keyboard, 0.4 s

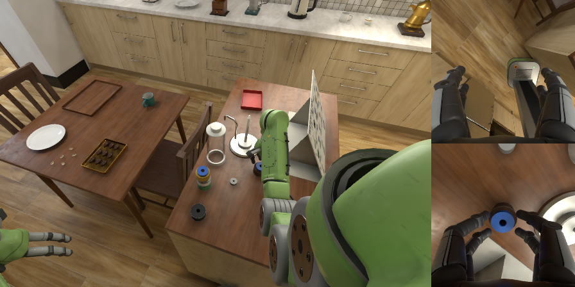R 194 745 507, 0 100 0, -49 0 87, 45, tips 18 -30 147, 18 31 147, -18 30 146, -18 -30 147. L -452 594 116, 0 100 0, 88 0 47, 126, tips 18 74 147, 18 -74 147, -18 -74 147, -18 74 147. Base. Head -28 50. Camera 796, 0 77 64, 100 0 0

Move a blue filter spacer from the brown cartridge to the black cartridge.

R> f2 x12 thumb 0 8 0 index 0 -7 0 middle 0 -7 0 ring 0 7 0
